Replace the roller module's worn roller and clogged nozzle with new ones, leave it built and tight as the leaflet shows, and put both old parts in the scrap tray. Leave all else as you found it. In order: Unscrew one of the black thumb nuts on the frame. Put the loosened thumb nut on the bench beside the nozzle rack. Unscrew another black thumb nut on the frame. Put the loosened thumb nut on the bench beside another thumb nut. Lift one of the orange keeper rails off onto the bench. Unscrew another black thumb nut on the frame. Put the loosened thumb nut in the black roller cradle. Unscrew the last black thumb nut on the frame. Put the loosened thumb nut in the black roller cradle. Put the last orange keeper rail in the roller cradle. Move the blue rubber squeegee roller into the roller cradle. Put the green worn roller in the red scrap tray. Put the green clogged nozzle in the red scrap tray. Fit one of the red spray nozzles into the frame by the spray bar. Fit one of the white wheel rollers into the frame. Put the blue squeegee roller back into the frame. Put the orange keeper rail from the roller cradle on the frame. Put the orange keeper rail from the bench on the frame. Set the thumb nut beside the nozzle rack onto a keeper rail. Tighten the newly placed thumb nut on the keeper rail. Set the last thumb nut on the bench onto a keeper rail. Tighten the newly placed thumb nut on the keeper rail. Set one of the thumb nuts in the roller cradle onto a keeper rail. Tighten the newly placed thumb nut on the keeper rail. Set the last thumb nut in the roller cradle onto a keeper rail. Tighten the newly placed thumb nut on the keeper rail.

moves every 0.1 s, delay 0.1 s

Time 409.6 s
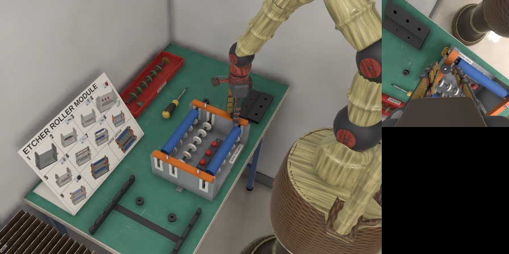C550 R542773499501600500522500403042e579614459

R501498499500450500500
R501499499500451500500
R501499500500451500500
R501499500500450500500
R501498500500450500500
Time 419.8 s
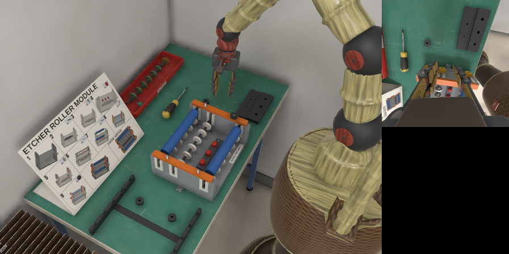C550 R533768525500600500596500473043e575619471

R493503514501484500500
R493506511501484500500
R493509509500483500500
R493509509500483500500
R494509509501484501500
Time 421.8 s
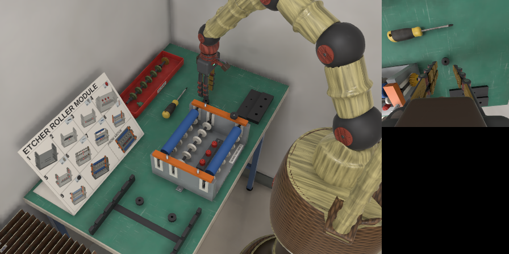C550 R520791547500600500555500584043e562643490

R499512500500483500500
R498513500500484500500
R498512500501486500500
R500511499501488500500
R500510498500488501500
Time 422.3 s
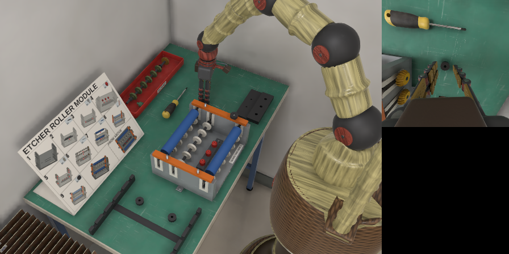C550 R519799548500600500528500596043e560649493

R501511498500489501500
R501512499500494500500
R500510500
R500505500
hold
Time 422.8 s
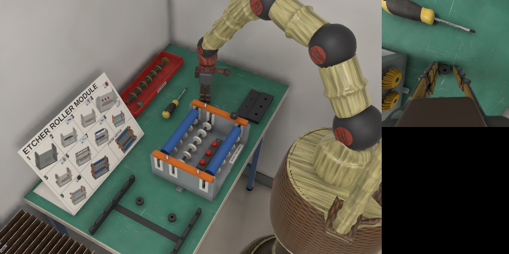C550 R519805548499600500516500599043e558654495

hold
hold
hold
hold
R500498498
R499498498
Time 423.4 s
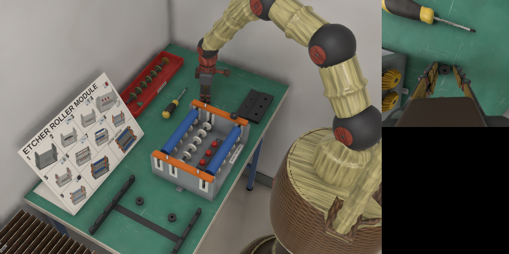C550 R519805548499600500516500599043e558654495

hold
hold
hold
R501498499501500500474
hold
hold
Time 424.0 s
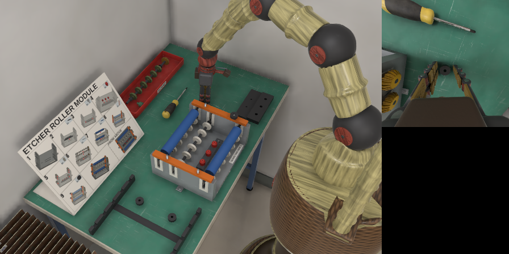C550 R518805548499600501516500599043e558654495

hold
hold
hold
hold
hold
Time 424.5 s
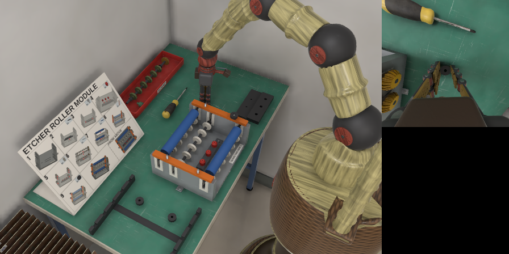C550 R518805548499600501516500599028e558654495

hold
hold
hold
hold
hold
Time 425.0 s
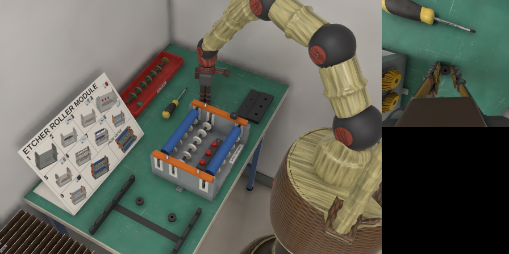C550 R518805548499600501516500599027e558654495

hold
R500486499500495500500
R500475498500489500500
R500473498500486500500
R501479496500485500500
R501481496500484500500
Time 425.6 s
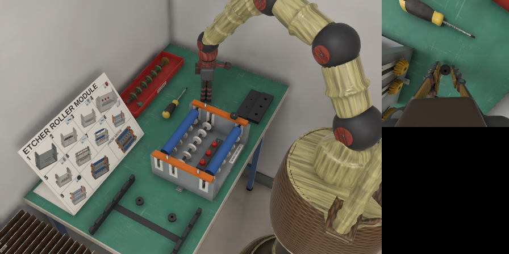C550 R518798547499600501503499600027e560648493

R500481496500484500500
R500481496500484500500
R500481496500484500500
R500481496500483500500
R501481496499483499500
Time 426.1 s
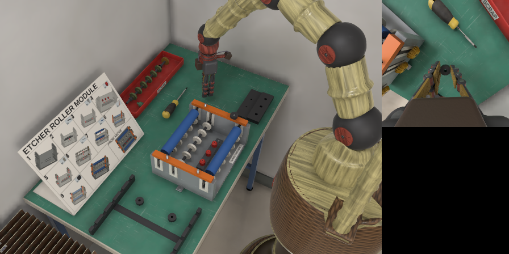C550 R518788546499600501469499595027e562641489

R501482496499484499500
R500481496500484500500
R501482495500484500500
R500481496500484500500
R500481496500484500500
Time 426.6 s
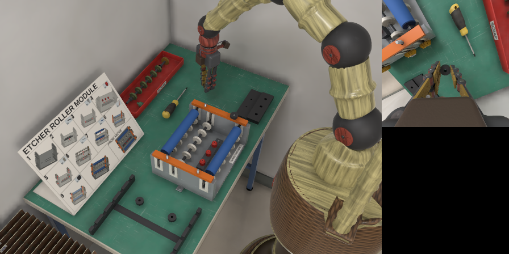C550 R519778544499600500441500581027e564635486

R500481495500484500500
R500483492500483500500
R500486489500483500500
R500487488500483500500
R500487487500483500500
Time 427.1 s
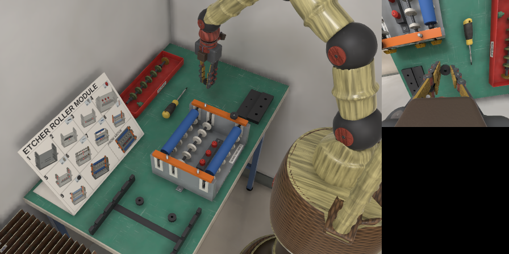C550 R518771542499600500421500561027e566629481

R499487487500483500500
R499487487500483500500
R499487488500483500500
R499486488500483500500
R500487487500483500500
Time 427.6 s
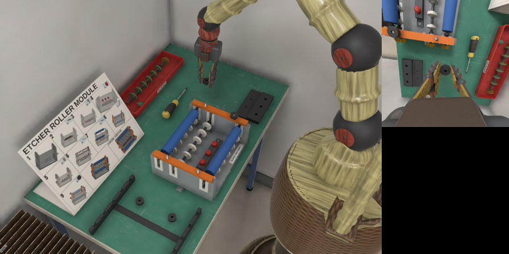C550 R517764535499600500404499529027e568624476

R500487487500483500500
R500487488499483500500
R499488487499483499500
R499491485500483500500
R499494484500483500500
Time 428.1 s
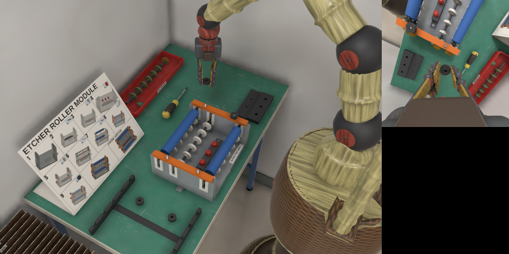C550 R517759529500600499400500501027e570620470

R500496482500483500500
R500496482500482500500
R501496482499482500500
R501496482499483500500
R500496482500483500500
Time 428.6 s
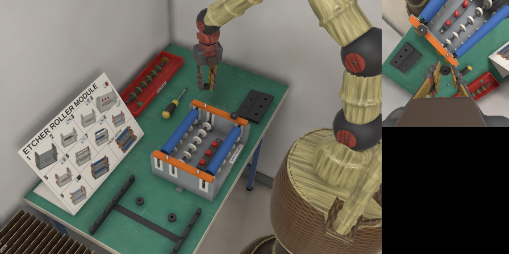C550 R516757520500600499405500467027e571616465

R501497483500484500500
R501497490500490500500
hold
hold
hold
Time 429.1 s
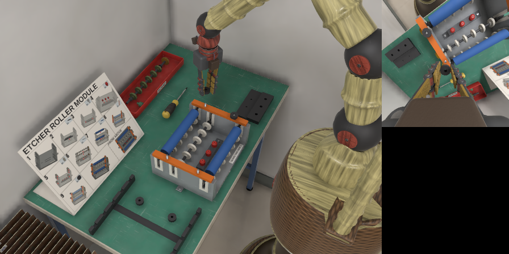C550 R516756514500600500415500448027e572614461

hold
R501498499
hold
hold
R501509499
R501519499
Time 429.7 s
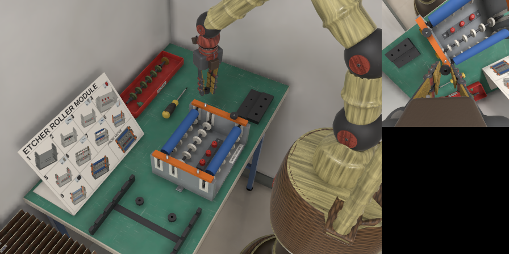C550 R516756514500600499415500448027e572614461

R501524499
R501521500
R502516499
R501509499
R501504499
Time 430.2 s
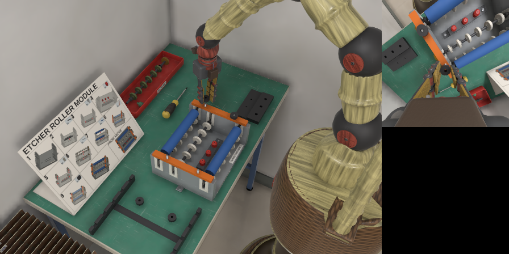C550 R516767514501600499415500448027e567620465

R501502499
R501501499
hold
hold
hold
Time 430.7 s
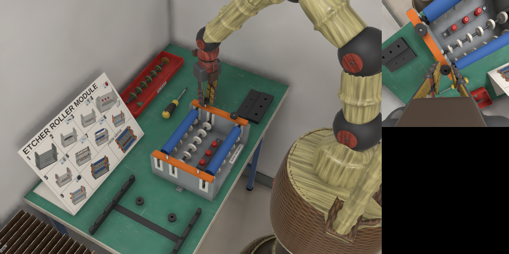C550 R516769514500600499415500448027e566621466

R501499500
R501501500
R500502499
R500501499
R501500499
hold
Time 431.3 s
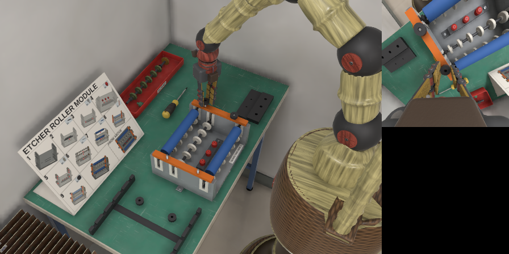C550 R516770514501600499415500448027e566621466

hold
R501501500
R501502500
hold
hold
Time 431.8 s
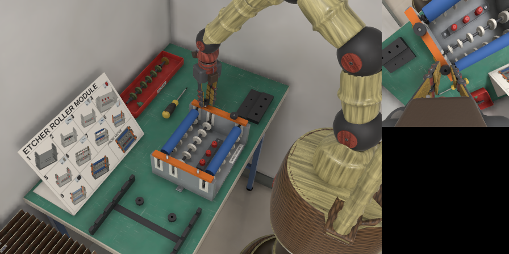C550 R516771514501600499415500448027e566622467

hold
R501500500
R501502500
R500503500
R500502500
hold
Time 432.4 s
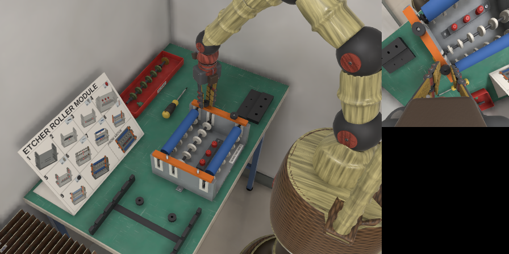C550 R516773513501600499415500448027e565623467

hold
R500500500500521501500
R500500500500542501500
R500500500500550500500
R500500500500551500500
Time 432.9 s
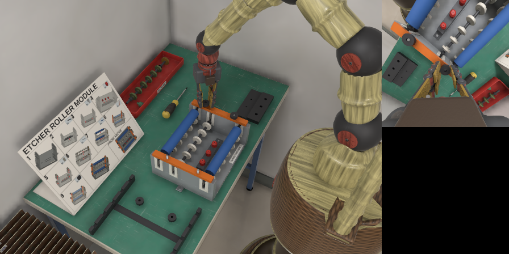C550 R516773513500600499403500476026e565623467

R500500500500552501500
R500500500500552500500
R500500500500551500500
R500500499500551501500
R500500499500552500500
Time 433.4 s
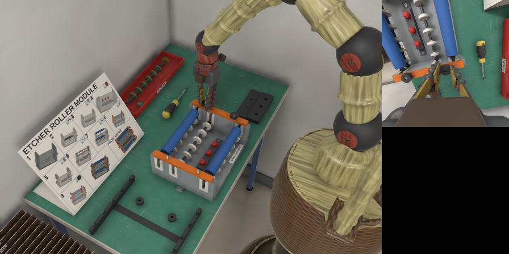C550 R516773514500600499424500565026e565623467

R500500499500552500500
R500500499501551500500
R500500499500551500500
R500500499500551501500
R500500499500552501500
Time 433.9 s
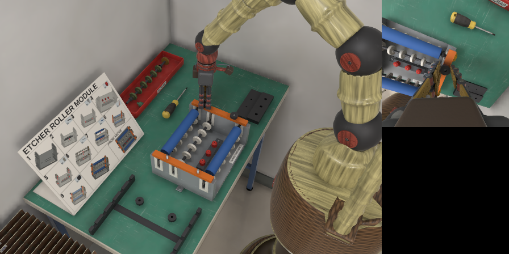C550 R516773514500600500520500598026e564623467

R500500499500552500500
R500500499500551500500
R500500499500551501500
R500500499501552500500
R500500499500552500500
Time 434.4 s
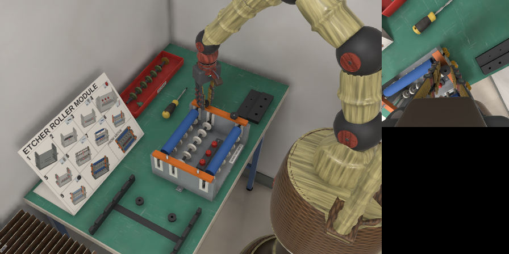C550 R516773514500600500592500540026e565623468

R500499499500551501500
R500499499501551500500
R500499499500552500500
R500499499500552501500
R500499499501551500500
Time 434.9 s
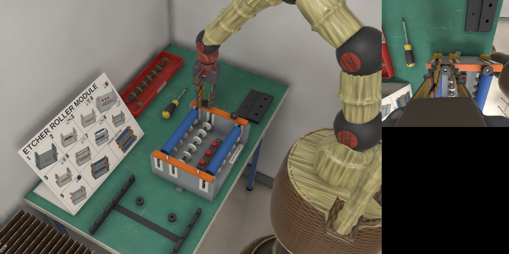C550 R516773514501600500590499456026e565623468

R500499499501551500500
R500499499500552501500
R500499499500552501500
R500499500500552500500
R500499500500551500500
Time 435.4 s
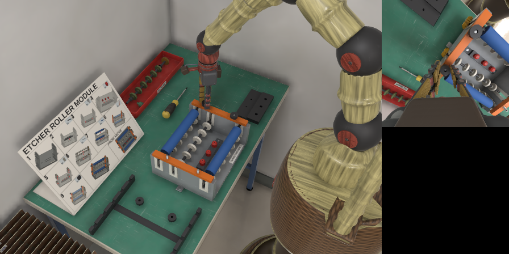C550 R516773514501600500506500400026e565623468

R500499500501548500500
R500499500500530500500
R500499500500511500500
hold
hold
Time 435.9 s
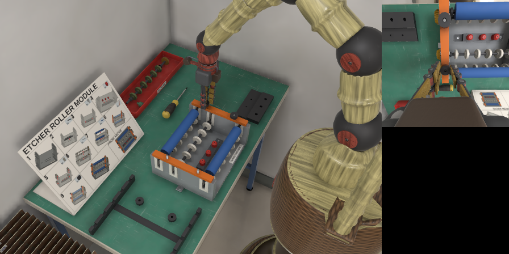C550 R516773513501600499453500412026e565623468

R500496500
R500494500
R500493500
hold
hold
R500495500500500501515
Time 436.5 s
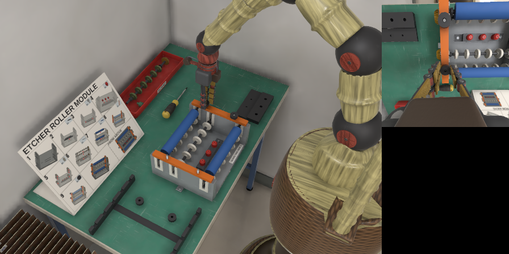C550 R516773513501600499453500412026e565623467

R500497500
hold
hold
hold
R500496500501497500500
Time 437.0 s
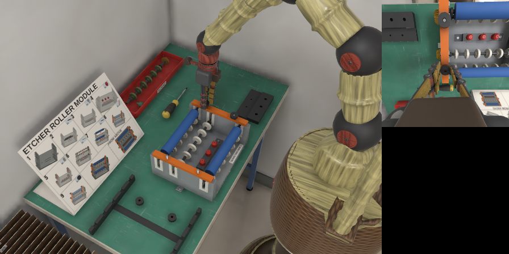C550 R516773514500600499453499412028e565623467

R502499498500479500500
R502499498500460500500
R502499499500451500500
R501499499500449500500
R501499499500449500500
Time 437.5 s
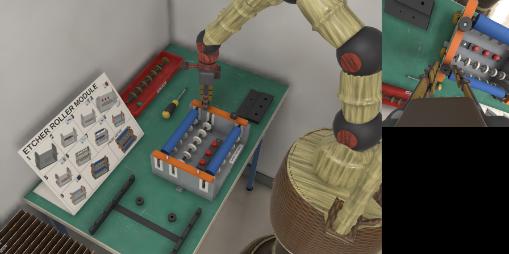C550 R516772514500600500501500400041e565622467

R501499499500449500500
R501498499500450500500
R501498499500450500500
R501498499500449500500
R501499499500449500500
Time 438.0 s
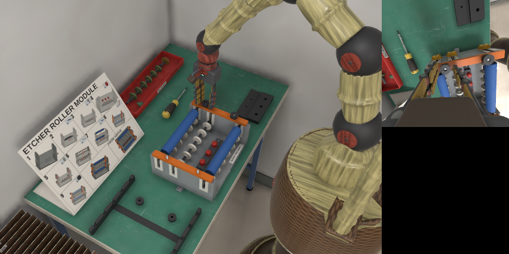C550 R516772513500600500582500443041e565622467

R501499499500449500500
R501498500500449500500
R501498500500450500500
R501498499500450500500
R501499499500449500500
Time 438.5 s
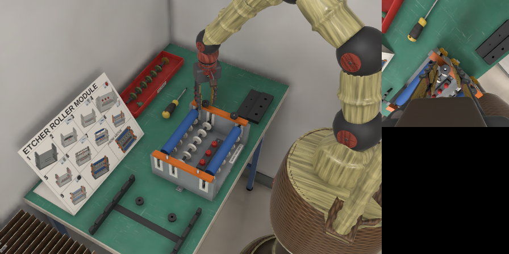C550 R517772513500600500594500535041e565623467

R501499499500449500500
R501499499500449500500
R501498499500449500500
R501498499500450500500
R501498500500450501500
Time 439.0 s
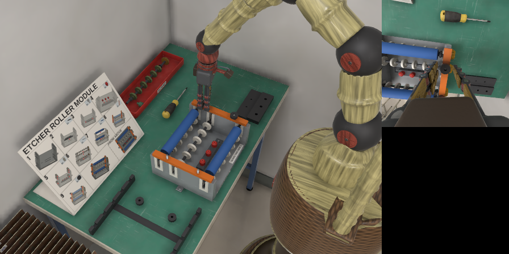C550 R517772514500600500524500597041e565623467

R501498500500449501500
R501498499501449500500
R501499499501449500500
R501499499500450500500
R500498500500450500500
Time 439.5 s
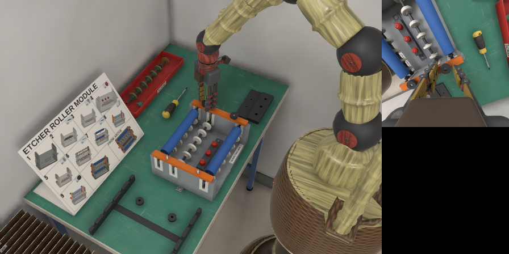C550 R517772514499600500435500576041e565622467

R500498500500449500500
R501499499500449500500
R501499499500449500500
R501498499500450500500
R501498499500453501500
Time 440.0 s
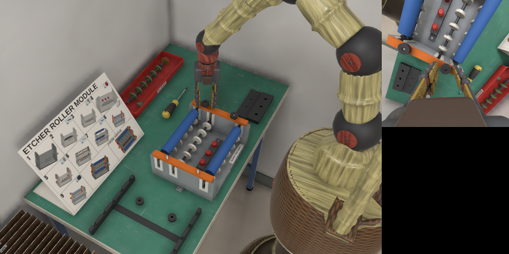C550 R516772514500600499401500490041e565623467

R501498499500470501500
hold
hold
R501499499500500500476
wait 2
R501498500
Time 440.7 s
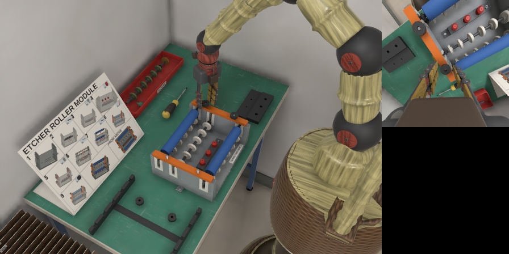C550 R516772514500600499415500447041e565623467

hold
hold
hold
hold
hold
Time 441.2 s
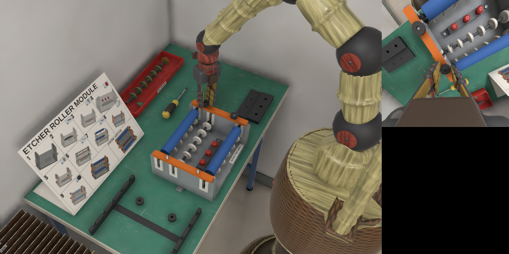C550 R516772514500600499415499447027e565623467

hold
hold
hold
R502498500500522500500
R502498500500543500500
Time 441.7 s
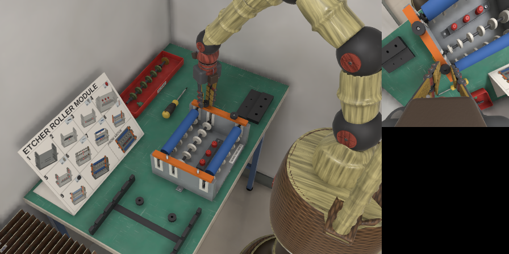C550 R516772514500600499415499447027e566623467

R502498500500550499500
R502498500500551499500
R502498500500552500500
R502498500500552500500
R502498500500551499500
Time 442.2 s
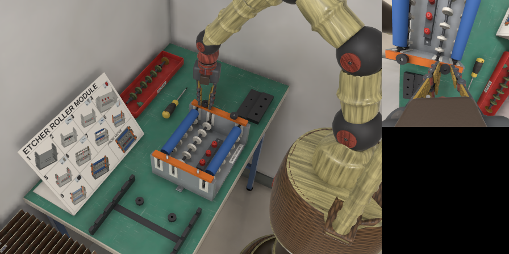C550 R516772514499600499403499523027e566622467

R502498499500551500500
R503498499500551500500
R502498499499551500500
R502498499499551500500
R502498499500552500500
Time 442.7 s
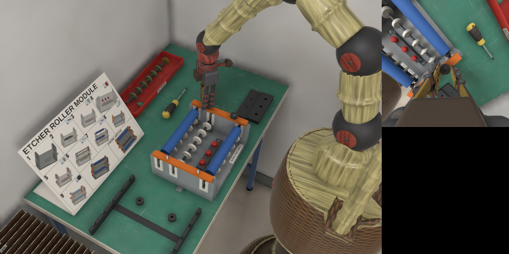C550 R516772514499600500472499596027e566622467

R502498499500552500500
R502498499499551500500
R502498499499551500500
R502498499499551500500
R501498499499551500500
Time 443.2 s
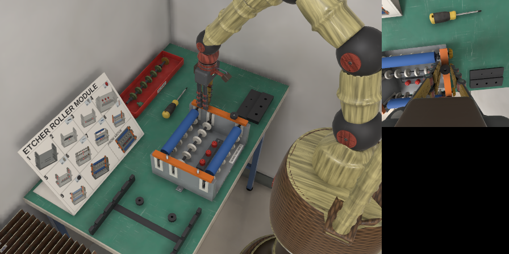C550 R517773514499600501563500578027e566622467

R501498499499551500500
R501498499500551500500
R501498499500551500500
R501497499500551501500
R501497499500551501500
